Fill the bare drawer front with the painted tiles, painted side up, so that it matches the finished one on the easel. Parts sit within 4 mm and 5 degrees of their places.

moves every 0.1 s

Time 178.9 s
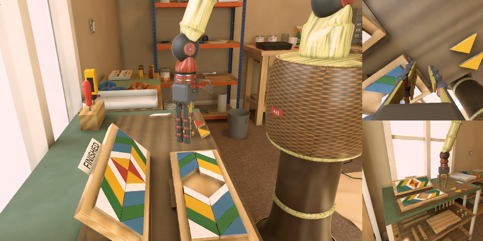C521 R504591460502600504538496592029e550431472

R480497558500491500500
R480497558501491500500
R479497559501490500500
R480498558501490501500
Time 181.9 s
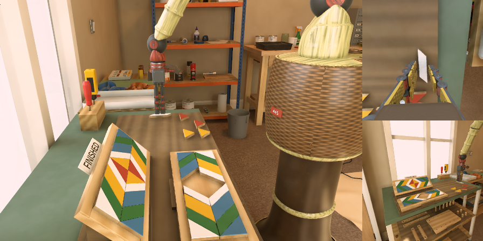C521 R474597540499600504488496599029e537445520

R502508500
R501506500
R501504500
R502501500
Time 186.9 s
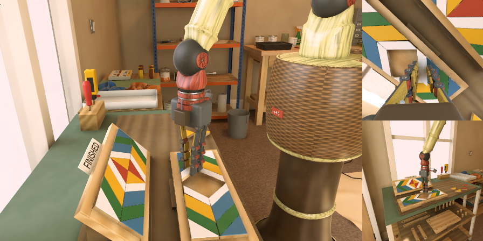C521 R503592408496600503420495560020e556439444

hold
R500498501499500500500
hold
hold
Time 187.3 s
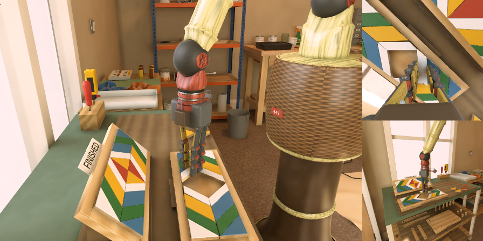C521 R503592407496600503420495560020e556439443

R501500501
R501502501
R501504501
R501504501
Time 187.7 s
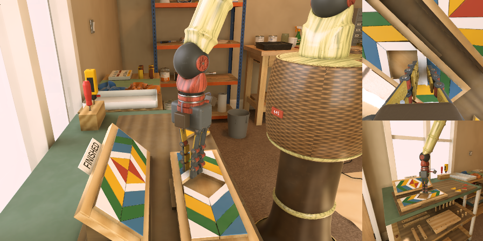C521 R503593407496600503420495560020e556440443

R501503501
R501502501
R501502502
R501501504
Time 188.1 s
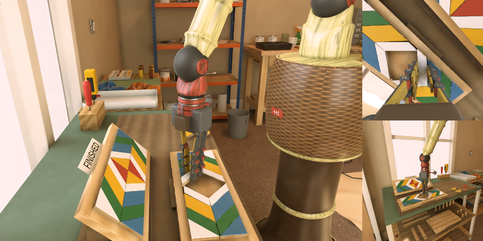C521 R504595407496600503420495560020e556441443

R502500505
hold
R502498503
hold
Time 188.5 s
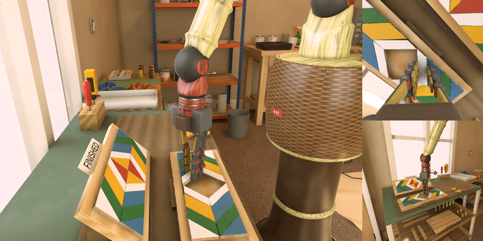C521 R504595408496600503420495560020e556441443

hold
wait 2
R501498502
R500498503
hold
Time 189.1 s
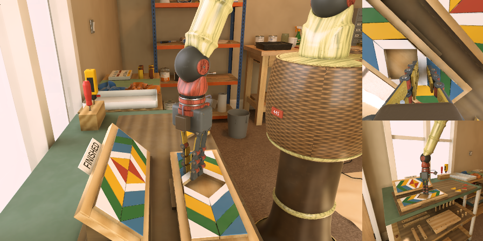C521 R504595409496600503420495560020e555441443

hold
hold
R501498501500500500515
R501498501500500500505
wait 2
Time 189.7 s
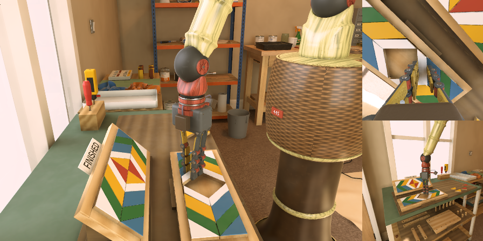C521 R504595409496600503420495560020e555441443

hold
hold
R500497502
R500493504
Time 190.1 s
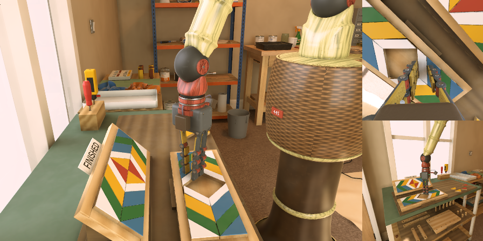C521 R504595409496600503420495560025e555441443

R500489509
R503487523500497500500
R506489538500494500518
R508492551500491500500
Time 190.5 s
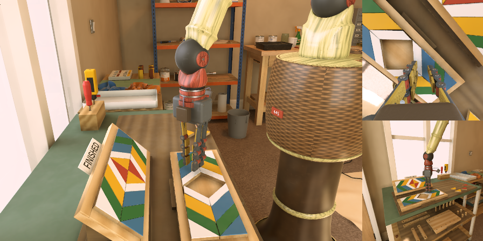C521 R504592417496600503418495557025e556436449

R509496557500489500500
R509499559500488500500
R508499558500488500500
R506498559501488500500
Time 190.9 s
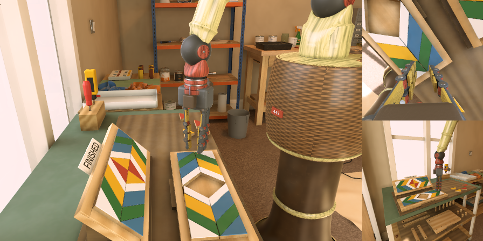C521 R507591439496600501410496544036e555431461

R505498561501487500500
R504498562501487500500
R504498563501488500500
R506499563501488500500
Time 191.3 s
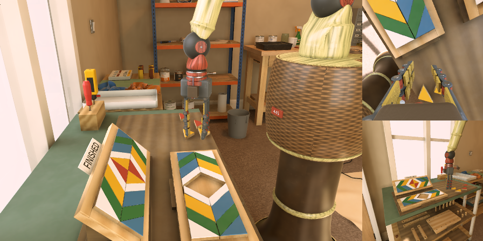C521 R508590463495600500404496527043e554427476

R509500562501488500500
R509499560501488500500
R510499560501488500500
R508499560501487500500
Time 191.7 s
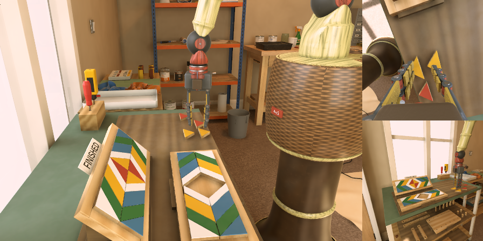C521 R512591486496600499401496511043e553426491

R507501559501487500500
R505504552501487500500
R506508541501489500500
R505510525502491500500
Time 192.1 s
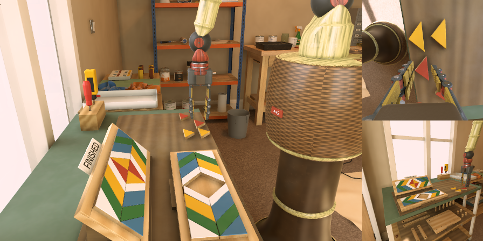C521 R514593507496600498400496493043e553427505

R503509512502494500500
R501505503
hold
hold
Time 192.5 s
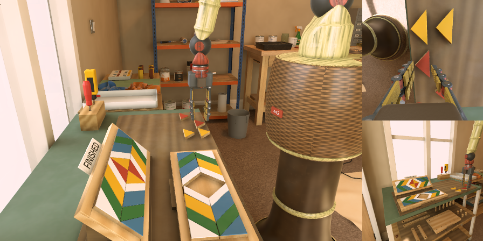C521 R515596510496600499401496488043e552429507

hold
hold
R501499499
R501499498
hold
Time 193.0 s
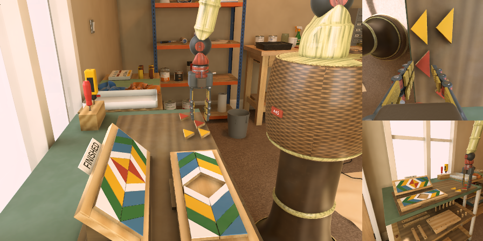C521 R515596509496600500401496488043e552429507

hold
hold
R501500497
R500501495
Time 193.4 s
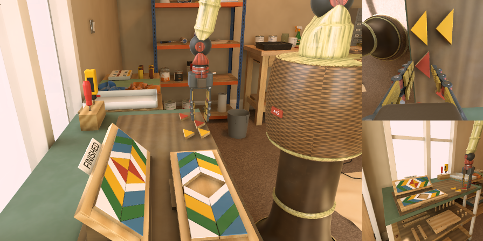C521 R515596509496600500401496488043e552429506

R500503495
R500505497
R501506499
R500506500
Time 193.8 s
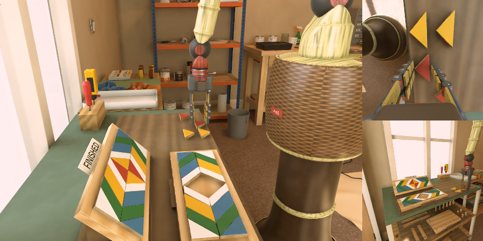C521 R514599508496600500401496488043e550431506

R501504500
R501502499
hold
R501499499
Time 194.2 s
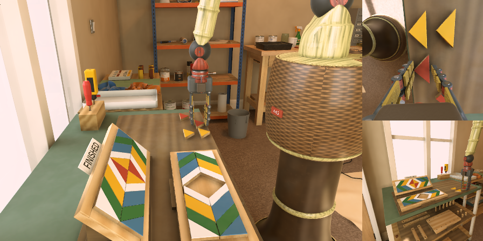C521 R514600507496600500401496488043e549433506

R501499499500500501486
hold
R501498500
hold
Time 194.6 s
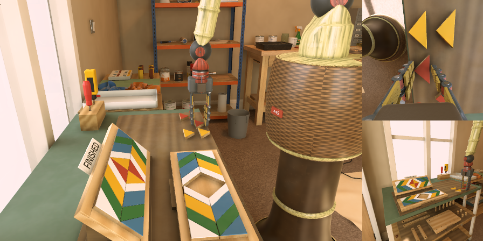C521 R514600507495600500401495488039e549433506

hold
hold
hold
R501498499500500500492
hold
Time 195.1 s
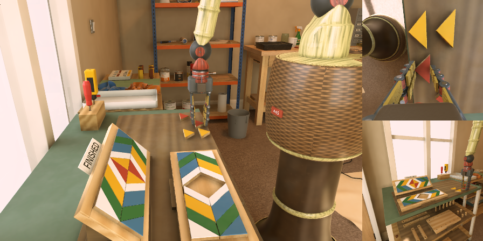C521 R514600507495600499401495488036e549433506

R502498500500500500504
hold
hold
hold
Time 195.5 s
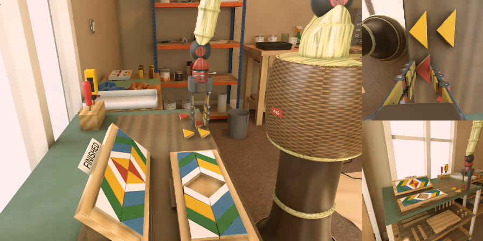C521 R514600507495600499401495488036e549433506

hold
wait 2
R500493498
R500487495
R500477488500498500500
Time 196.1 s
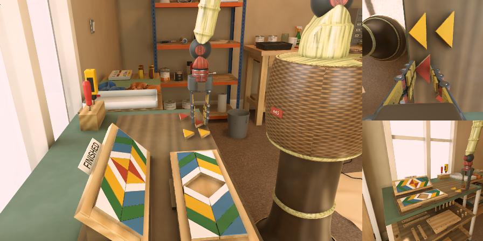C521 R514598507495600499401495488036e550431505

R501472478500495500500
R499477464500492500500
R498488452499490500500
R498496446499489499500
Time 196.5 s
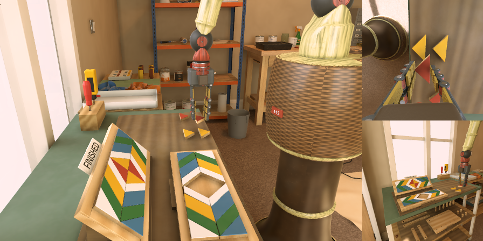C521 R514590494495600499402495478036e554425496

R498498444499489499500
R499498443499489500500
R499498442499489500500
R499499443499489500500
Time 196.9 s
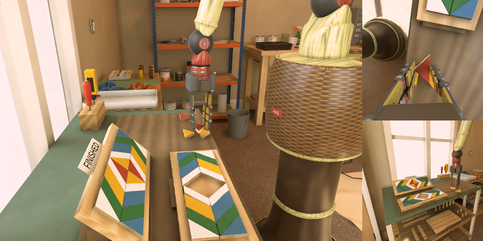C521 R513590470496600499407496464036e555425481

R499499444499489500500
R497499444498489500500
R495499443498489500500
R495500444499489500500
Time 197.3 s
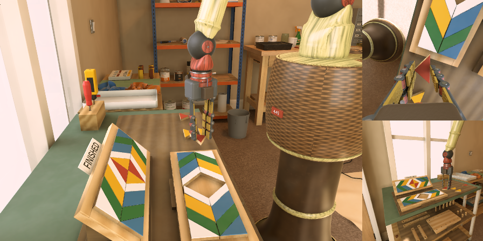C521 R512590447496600498413496450036e556427467

R495499444499489500500
R496499445499489500500
R497498446499489500500
R498499447499489500500
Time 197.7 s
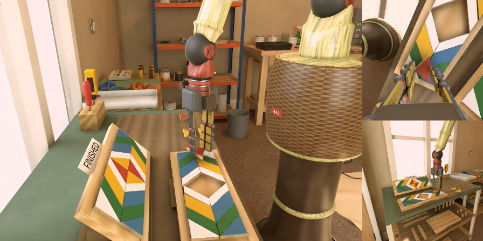C521 R511590424497600498422496438036e558431454

R498499445498489500500
R497500445499489500500
R496499446499489500500
R497501452499489500500
